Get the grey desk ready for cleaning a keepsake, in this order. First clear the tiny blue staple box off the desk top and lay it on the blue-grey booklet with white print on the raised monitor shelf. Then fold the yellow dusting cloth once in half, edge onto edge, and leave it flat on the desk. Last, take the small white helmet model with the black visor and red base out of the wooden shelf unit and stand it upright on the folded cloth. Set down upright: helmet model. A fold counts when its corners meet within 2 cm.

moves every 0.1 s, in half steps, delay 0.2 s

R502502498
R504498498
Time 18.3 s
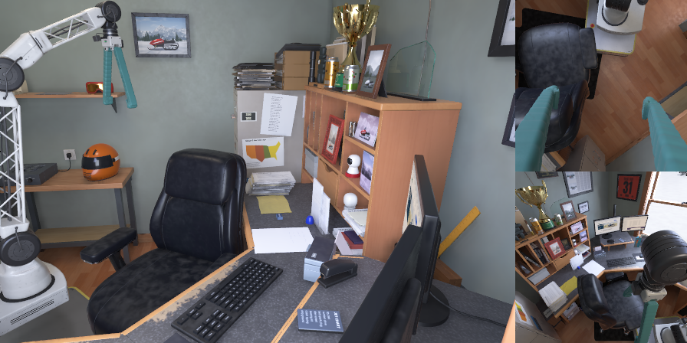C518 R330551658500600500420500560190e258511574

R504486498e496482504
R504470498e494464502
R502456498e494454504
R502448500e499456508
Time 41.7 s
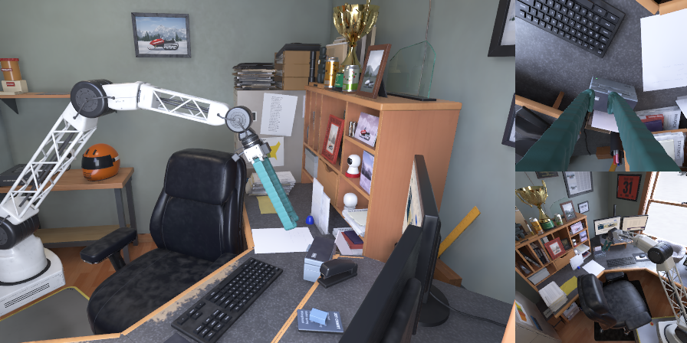C518 R532640527544589489522501598030e360531550

R496526612502492506500
R498528610502492506500
R498528610504492506500
R498528610504492506500
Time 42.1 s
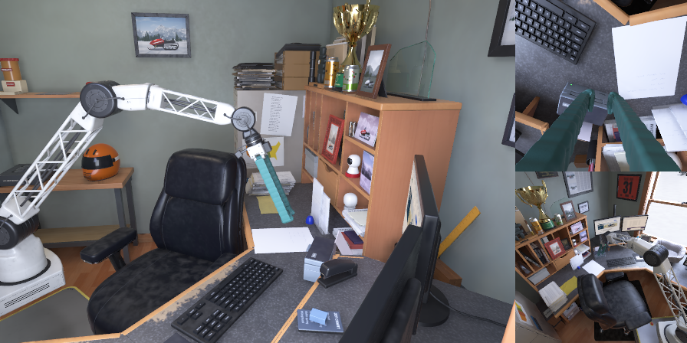C518 R531645553540591492516501599030e362532560

R498534610504492506500
R498530612502492506500
R498528610502494504500
R496532610502494506500
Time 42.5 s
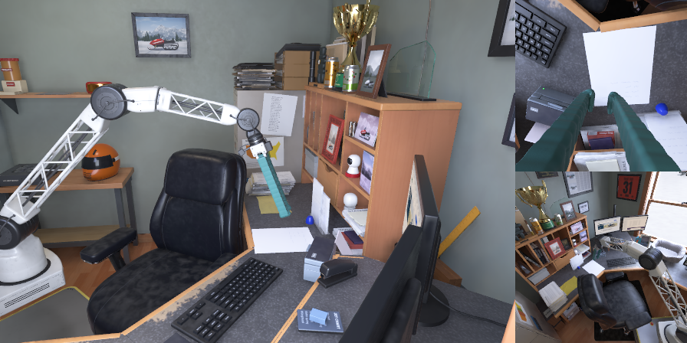C518 R531650573537593495512501599030e366536569

R496532610504492506500
R498534610504492506500
R498532610502492504500
R498534612502492504500
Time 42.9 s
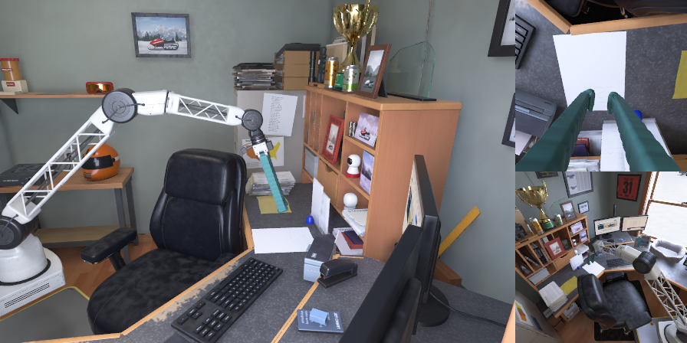C518 R530656596534594497507501600030e370542580

R496534610502492506500
R499532608502492506500
R498536610502492506500
R498534610502494504500
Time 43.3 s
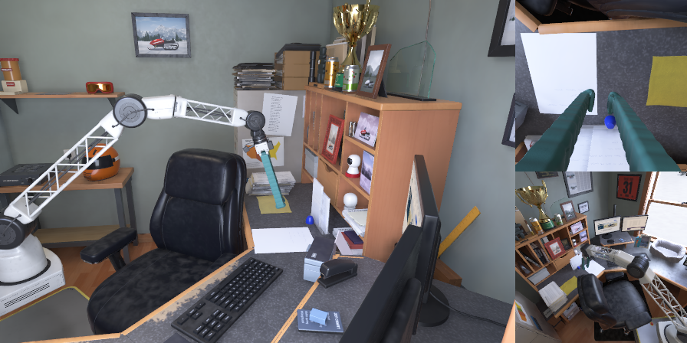C518 R529663622529596499501501600030e375549592

R498536610502494504500
R499536608502492506500
R501536608502492506500
R499536606502492504500
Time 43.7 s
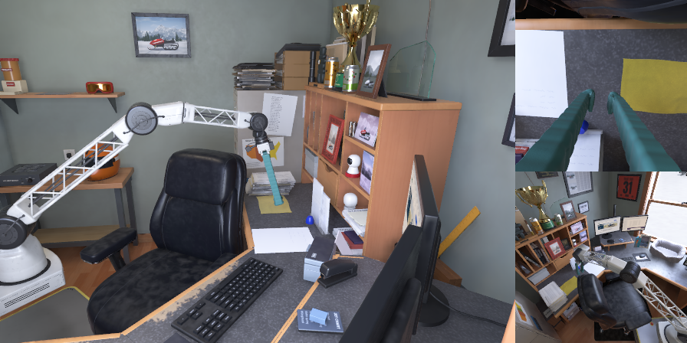C518 R528668642526597499497501600030e380560604

R499532598502494504500
R499524578
R502522552502496502500
R504510522
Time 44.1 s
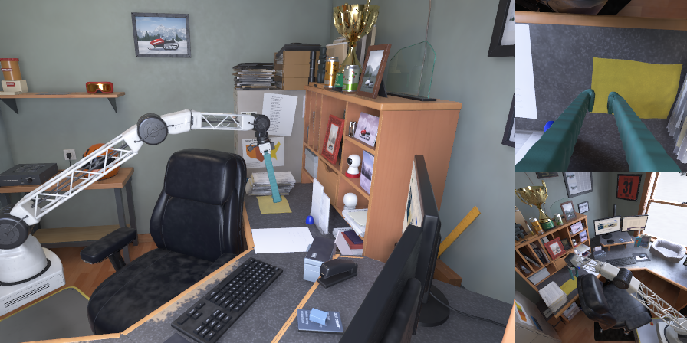C518 R527674663523597500493502600030e385574615

hold
hold
R504506494
hold
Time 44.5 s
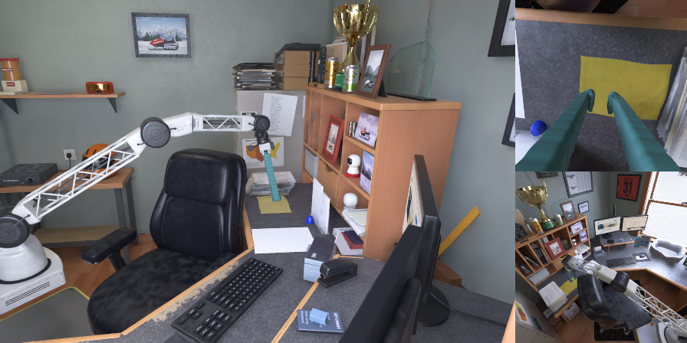C518 R527675666523597501492501600030e386576615

R504514500
R510530495500498498500
R515544489500498496500
R513546485502498496500
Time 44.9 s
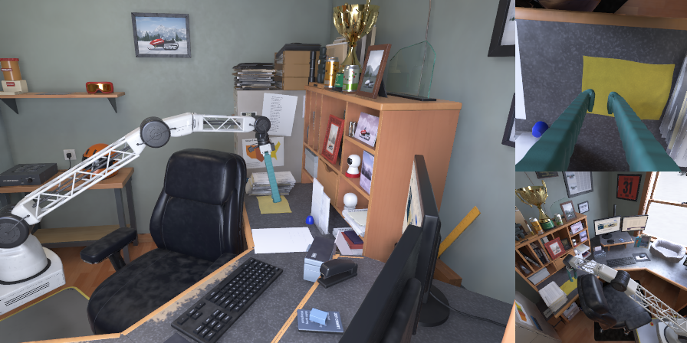C518 R528678665524597502491501600030e386575615

R511538487502498496500
R509530491
R504524498
R502526500
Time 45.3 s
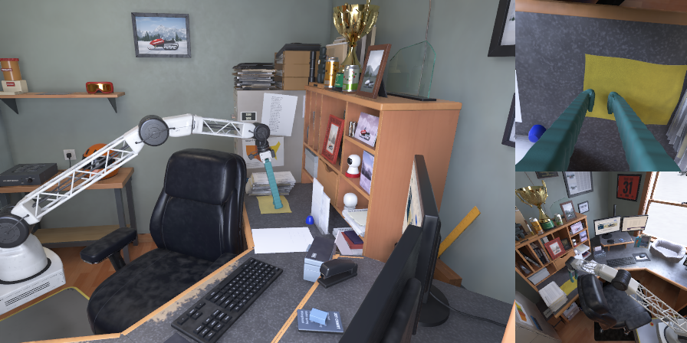C518 R530684662526597503490500599030e386573612

R502520502
R502512502
hold
hold
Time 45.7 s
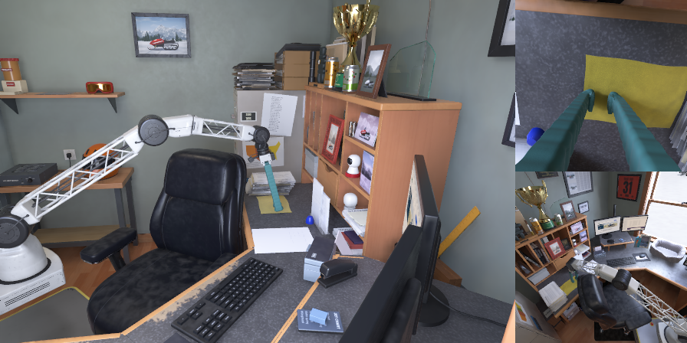C518 R530687662526597503490500599030e386573612

hold
R507510484
R508510468
R509510461
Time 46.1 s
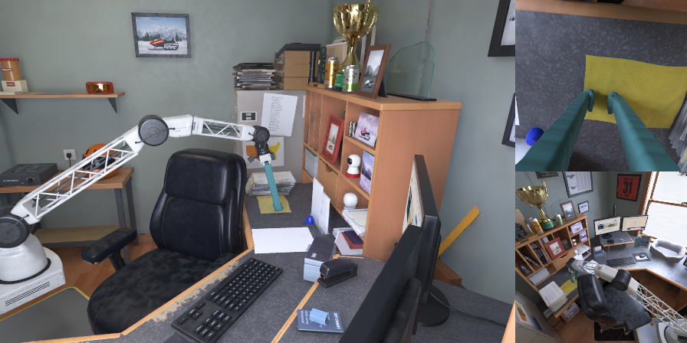C518 R530687662526597503490500599030e386573612

R507508462
R509508463
R509508461
R509508463
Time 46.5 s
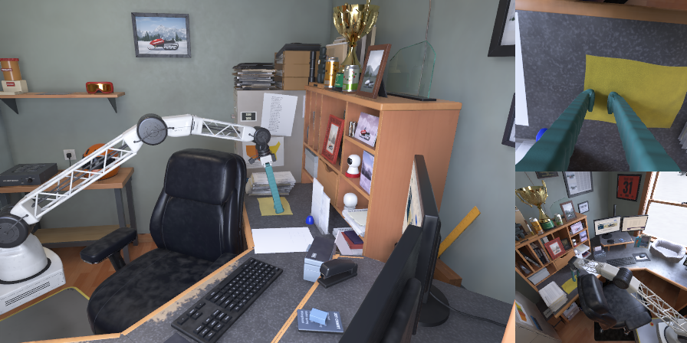C518 R531687653526597503490500599030e386571608

R506508470
R503508482
hold
hold
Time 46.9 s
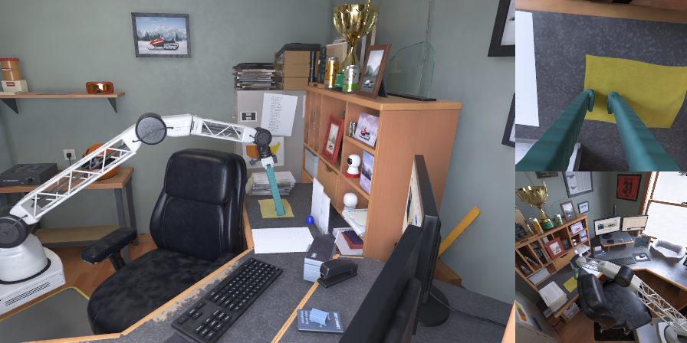C518 R532687648526597503490500599030e386569605

hold
hold
R501484508498500498500
R501460516500500496500
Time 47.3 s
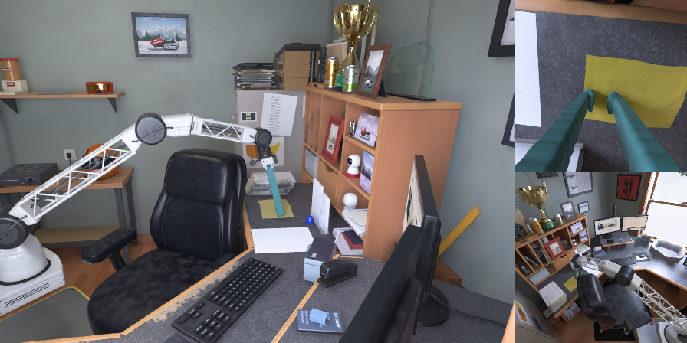C518 R532687647526597503490500599030e385569605

R495452546500500494500
R493468574
R491488598498500498500
R491500606
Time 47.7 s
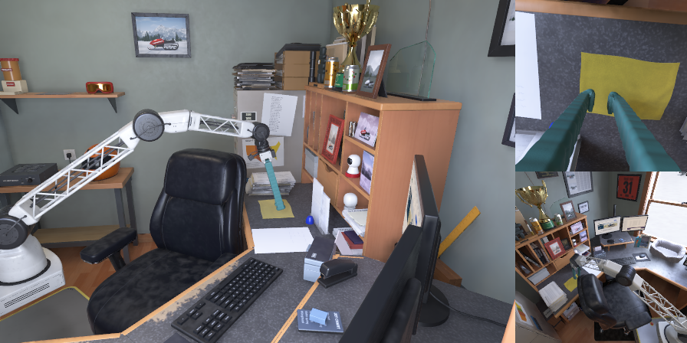C518 R531678658529596503490500600030e382566610

R490508610
R491508608
R491506596
R496508580
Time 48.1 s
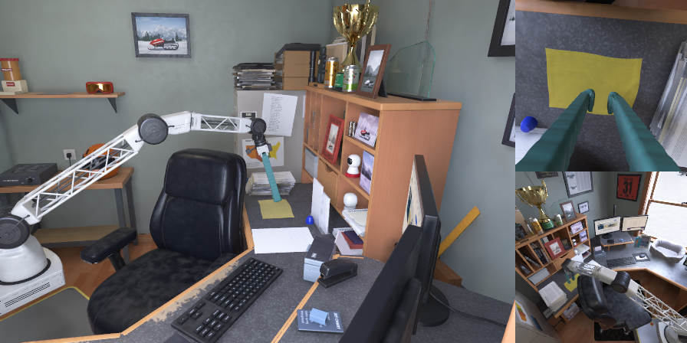C518 R528678679529596502490501600030e383575623

R502506556
R501506542
R500504522
R501506508
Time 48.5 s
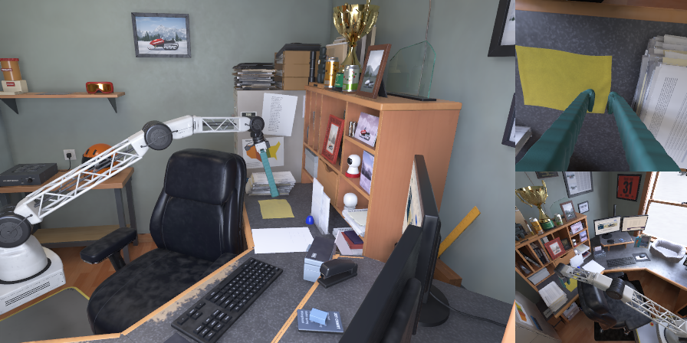C518 R526678693529596502490501600030e384584630

hold
hold
hold
R502520498
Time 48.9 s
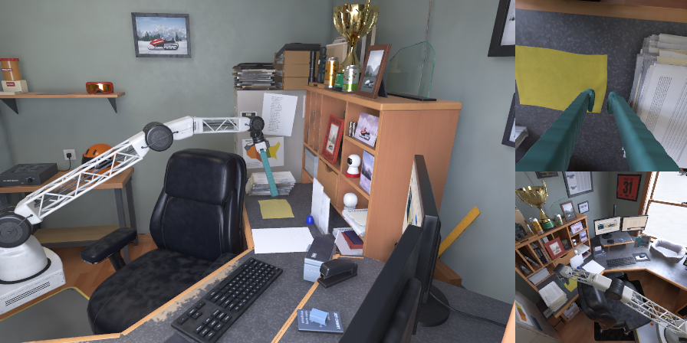C518 R526678694529596502490501600030e384584631

R504538496
R504540496
R502530498
R502524500
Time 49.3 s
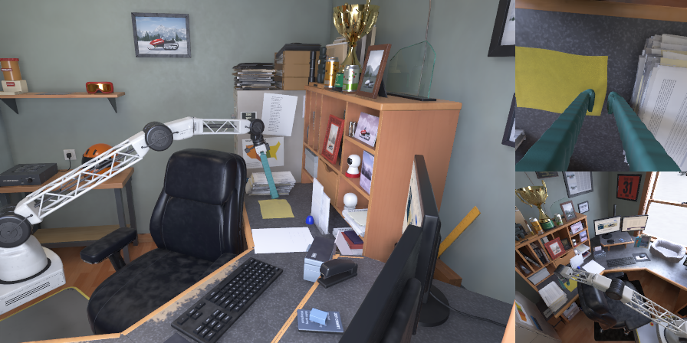C518 R526684694529596502490500600030e384584631

R502524500
R502516500
hold
hold
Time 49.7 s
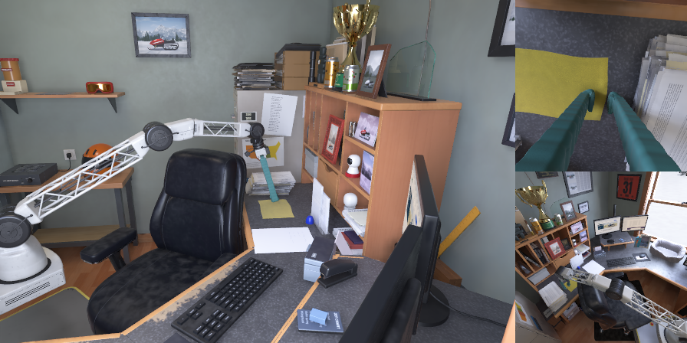C518 R526687694529596502490501600030e384583631

hold
hold
R504508500502500500470
hold
hold
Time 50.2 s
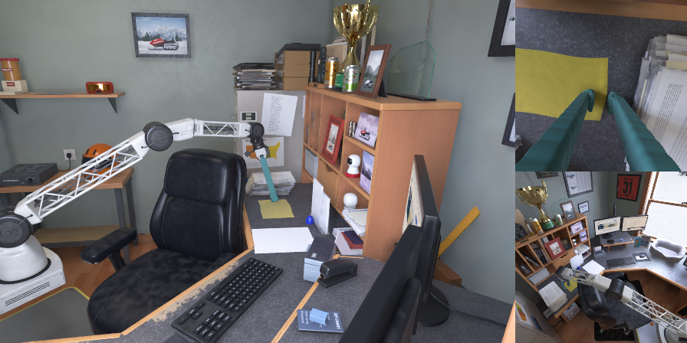C518 R526687694529596502490500600030e384583631

hold
R502508500
hold
hold
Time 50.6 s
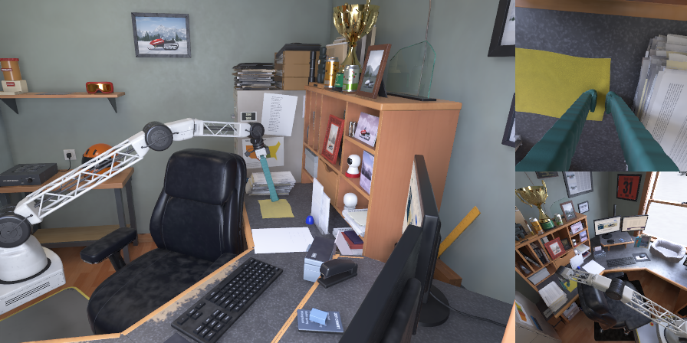C518 R526687694529596503490500600007e384583630

hold
hold
hold
hold
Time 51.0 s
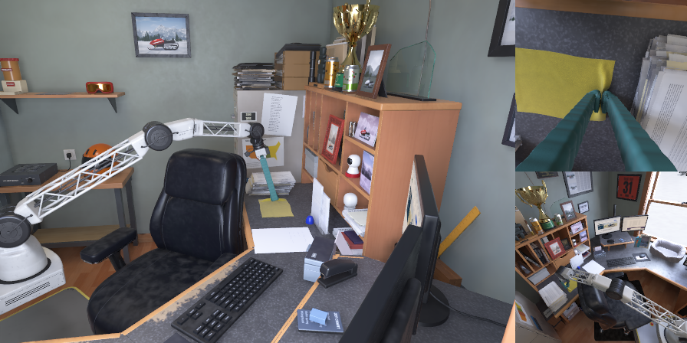C518 R526687694529596503490500600001e384583630

hold
R505492488506500500500
R506478476510500501500
R506466468514500501500
R506468464514500503500
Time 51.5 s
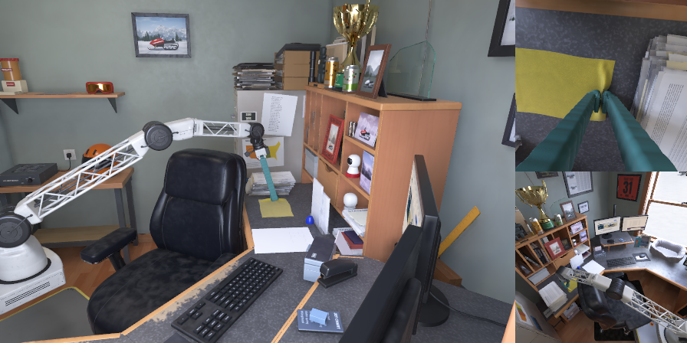C518 R527685692529595506490497599001e383579627

R505474454514498507500
R508482440515498513500
R509490434519498515500
R509498434523498516500
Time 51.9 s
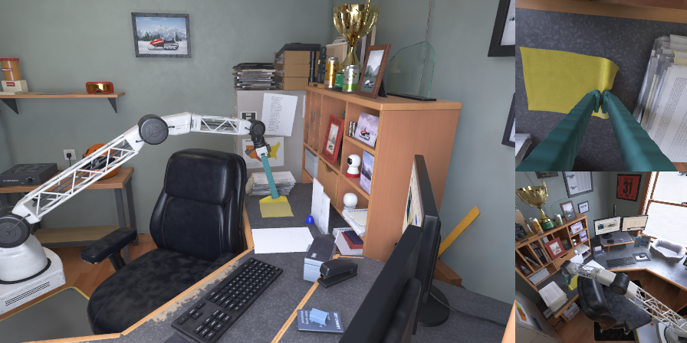C518 R527679684527595514490489599001e384573616

R508498440525498512500
R508502444526498508500
R508504446528498504500
R508504448528500502500
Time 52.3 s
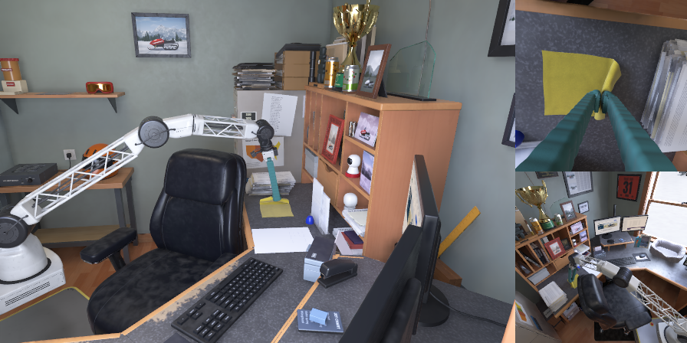C518 R529677669518593531490470595001e389572600

R507508450526500502500
R505510454522500502500
R501516460522502500500
R505518450522502500500
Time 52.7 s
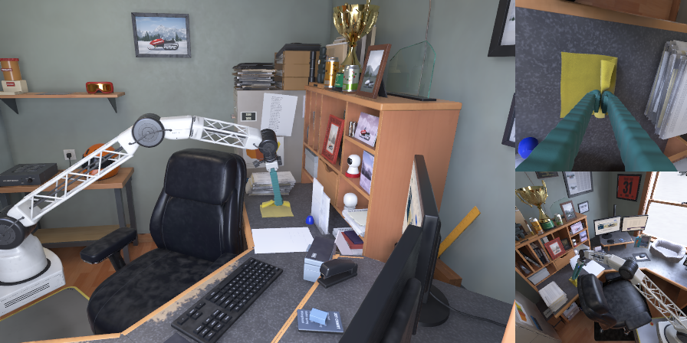C518 R530678658517587547491454588001e389566585

R507518454520502499500
R509520463516502501500
R504518472514502501500
R504518474512500501500
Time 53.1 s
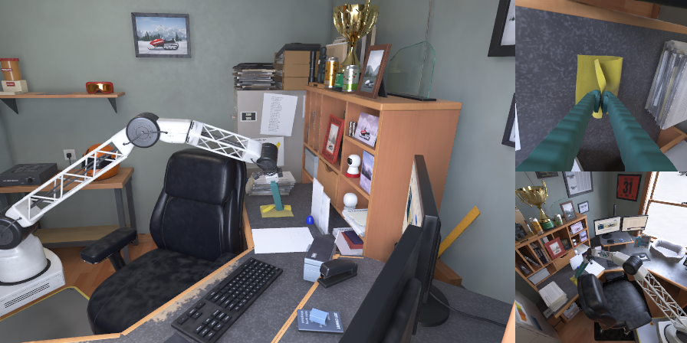C518 R531680649519578559492441581001e390565574

R504518478512500501500
R505518480510500501500
R503512490506500500500
hold
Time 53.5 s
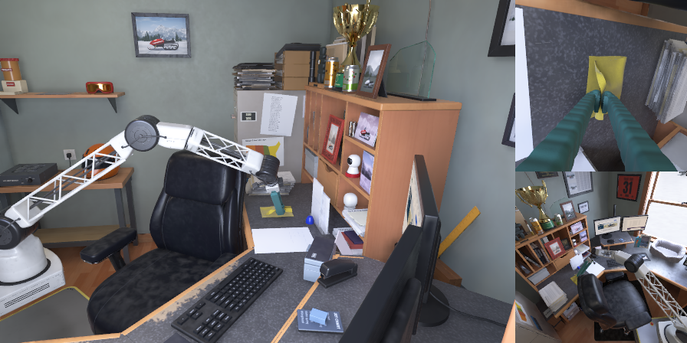C518 R532683643519572566492434574001e392567567

hold
R502506500
hold
hold
hold
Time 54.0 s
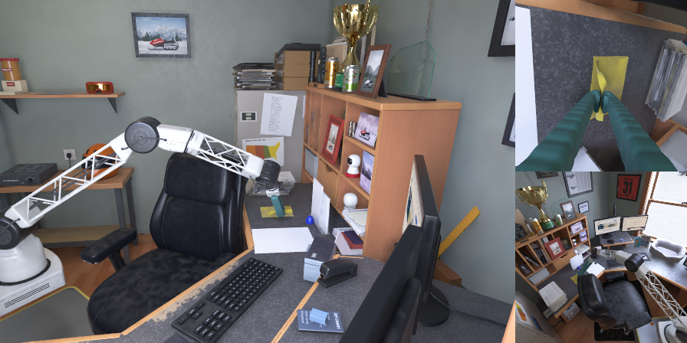C518 R532684642519572567492433574001e392567567

hold
hold
R502504500500500500515
hold
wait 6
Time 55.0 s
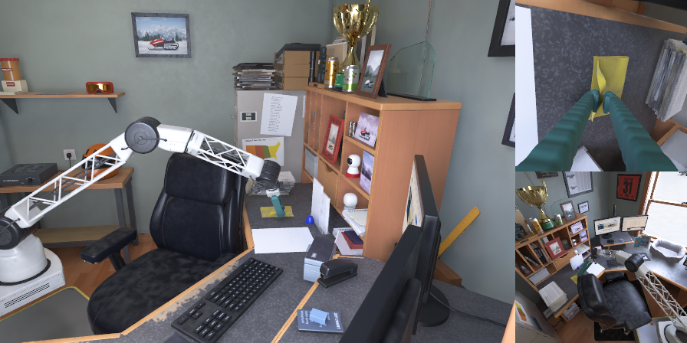C518 R532684643519572567492433574016e392567567

hold
R502498494
R503488486
R503476482498502498500
R503472484492502497500
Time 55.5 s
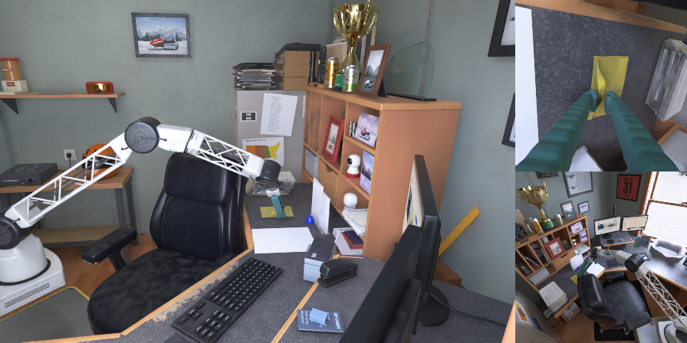C518 R532682641519572567492433574016e392567566

R503464492484502495500
R502460498476504492500
R503462510468504492500
R506468523462504493500
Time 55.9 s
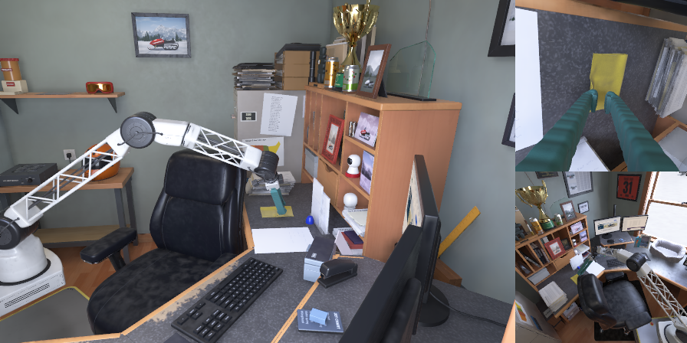C518 R532675638523577560491440580016e386559568

R510482535458502495500
R513486539458500495500
R515492543460500495500
R515494545460502495500
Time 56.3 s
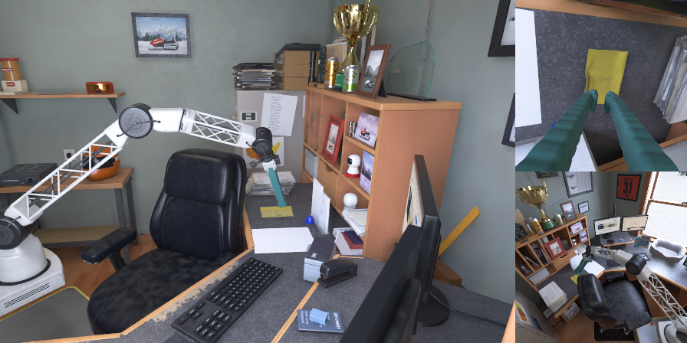C518 R534669644526589537490464593016e382557584

R513494543462502493500
R513498541464500494500
R510496531472500496500
R508502523478502498500
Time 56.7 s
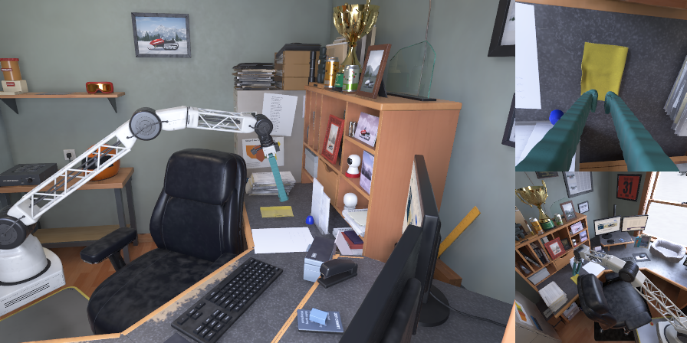C518 R536666653530595513489490599016e384564602

R507502511
R508506501496500498500
R507504492
hold
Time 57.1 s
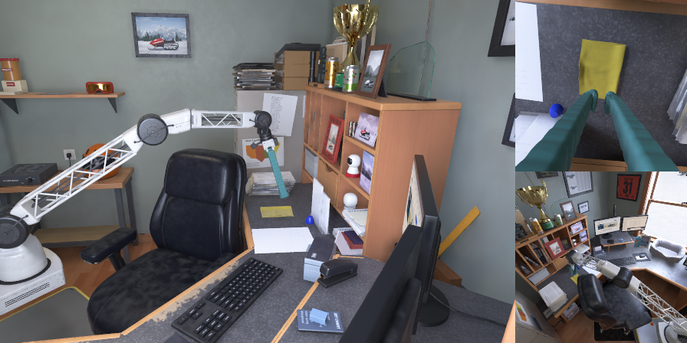C518 R536665657531595503490500599016e385571609

hold
R504504500
R502504504500500500540
R509494493498500496540
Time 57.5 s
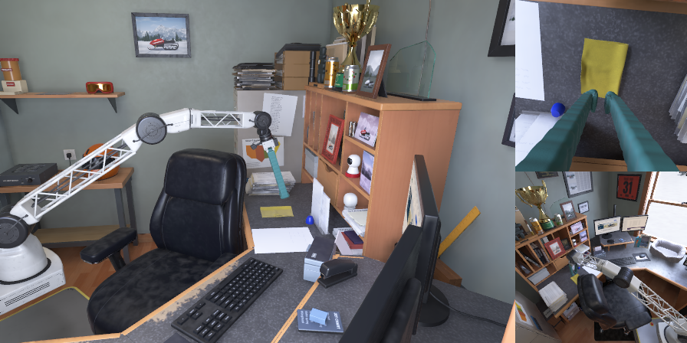C518 R537665655531595504490499599016e385570608

R520476475499500490540
R535454454501498482540
R544446437504498476540
R549438425504498474500
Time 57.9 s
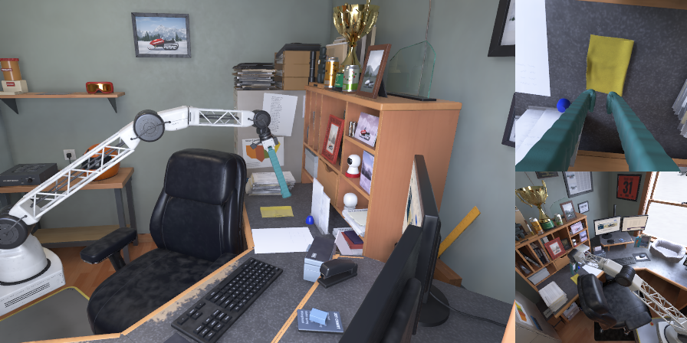C518 R541660649537593504489500599034e381563605

R552436421504498474500
R554438420504498474500
R554436422502498472500
R551436423502498472500
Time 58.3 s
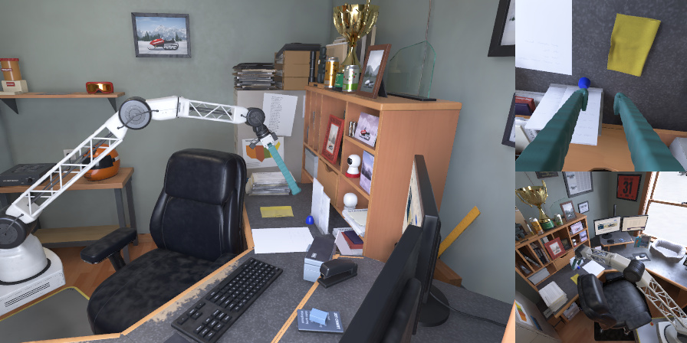C518 R551646633554584507488499599066e373548593

R551436427502498472500
R549432431504498472500
R551436425504498472500
R551436423504498472500
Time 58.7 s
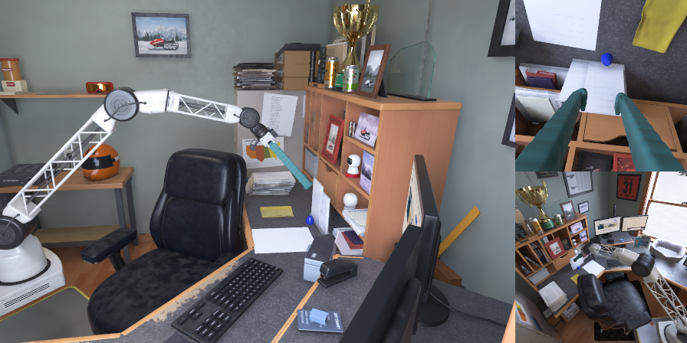C518 R563630615570570511485499599066e366538583

R551438423504498472500
R549440429504498474500
R547444433502498476500
R552448441502500478500
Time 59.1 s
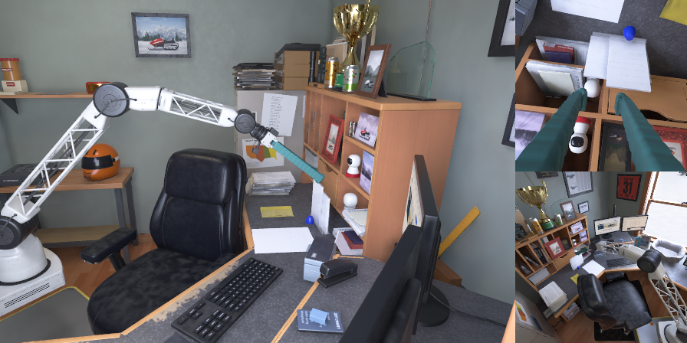C518 R571617601581557514483499599066e362533573

R566452448504500478500
R571460465503500482500
R563478484
R546486505500500494500
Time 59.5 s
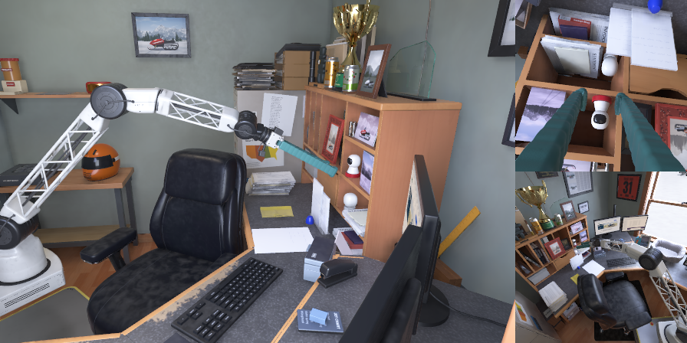C518 R583607589587546516483500598066e366537566

R526500508
R510500505
hold
hold
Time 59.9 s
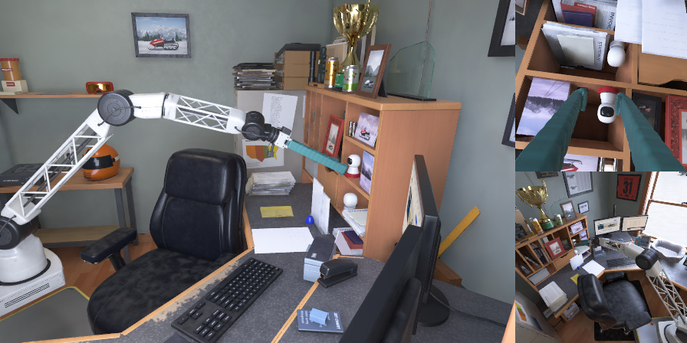C518 R589604589588544516482500598066e371541566

hold
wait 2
R504502504
hold
hold
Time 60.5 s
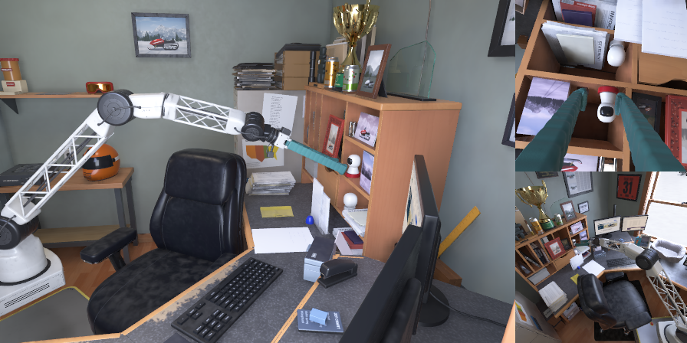C518 R589605589589544516483500598066e370541567

hold
R513522509500500498478
R525536516500500496500
R537540519500500496500
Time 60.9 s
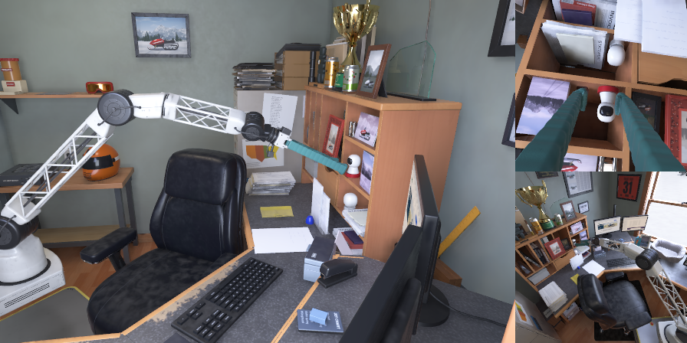C518 R590605590589543516482500598066e371541567

R539522517500500494500
R537512513
R534508508
R530502508500500496500
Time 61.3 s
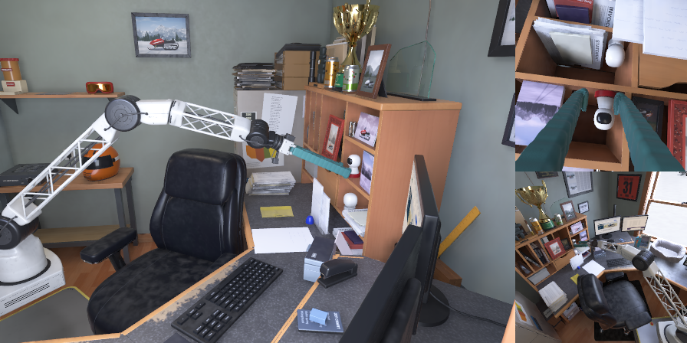C518 R597611593590541516482500598052e377548568

R530504508
R531506510
R532504508500500496500
R532506508
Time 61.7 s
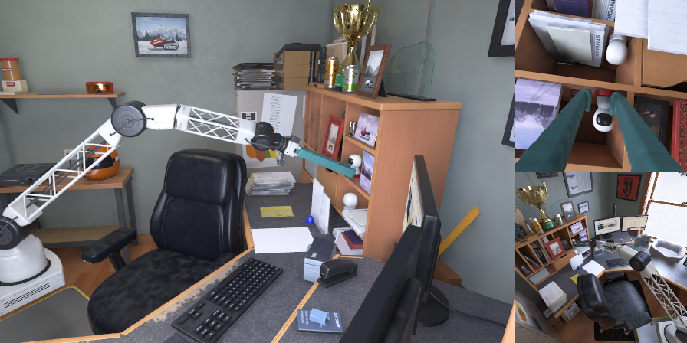C518 R603611594590539516482500598044e382553569

R530506506502502496484
R528504504
R526502500500500498500
R526504496
